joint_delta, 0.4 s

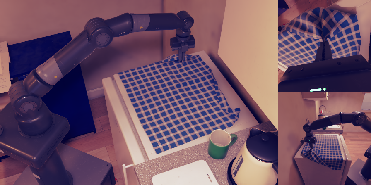R joints 38 55 -4 50 3 75 -77, 634 -491 919, 0 0 -100, 58 -82 0, 4. Camera -564 -896 2038, 59 33 -74, 44 -90 -5

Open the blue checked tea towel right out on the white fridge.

R477509488446513496591502
